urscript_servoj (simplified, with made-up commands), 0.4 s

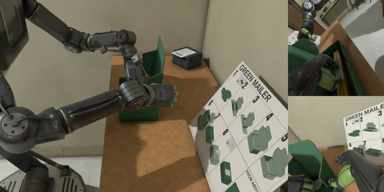R joints 40 43 -44 86 86 -35 36, 587 -139 945, 3 85 -53, 100 -5 -1, 52, tips 15 13 124, 21 80 125, 4 81 125, -12 81 121, -27 83 109. L joints 40 15 -40 84 59 -77 -46, 501 19 851, 9 0 -100, -13 99 -1, 32, tips 15 -22 125, 21 -69 126, 4 -70 125, -13 -71 122, -28 -73 110. Torso joints 442. Base. Camera 440 -937 1422, 10 85 -52, 99 -10 2
right: servoj([0.7063, 0.7521, -0.7611, 1.5056, 1.5016, -0.6065, 0.6283])
right: rq_move(117)
right: set_thumb([0.015, 0.013, 0.124])
right: set_index([0.021, 0.080, 0.125])
right: set_middle([0.004, 0.081, 0.125])
right: set_ring([-0.012, 0.081, 0.121])
right: set_little([-0.027, 0.083, 0.109])
left: servoj([0.7040, 0.2658, -0.6910, 1.4713, 1.0359, -1.3386, -0.8013])
left: rq_move(169)
left: set_thumb([0.015, -0.022, 0.125])
left: set_index([0.021, -0.069, 0.126])
left: set_middle([0.004, -0.070, 0.125])
left: set_ring([-0.013, -0.071, 0.122])
left: set_little([-0.028, -0.073, 0.110])
set_torso([0.442])
set_base([0.000, 0.000, 0.0000])

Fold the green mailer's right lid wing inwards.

right: servoj([0.7552, 0.7219, -0.7997, 1.4978, 1.4331, -0.6628, 0.7707])
right: rq_move(233)
right: set_thumb([0.018, 0.050, 0.115])
right: set_index([0.020, 0.059, 0.122])
right: set_middle([0.004, 0.068, 0.123])
right: set_ring([-0.012, 0.070, 0.122])
right: set_little([-0.027, 0.072, 0.109])
left: servoj([0.6961, 0.2664, -0.6961, 1.4577, 1.0289, -1.3323, -0.8073])
left: rq_move(153)
left: set_thumb([0.015, -0.020, 0.126])
left: set_index([0.021, -0.076, 0.126])
set_base([0.000, 0.000, -0.0001])
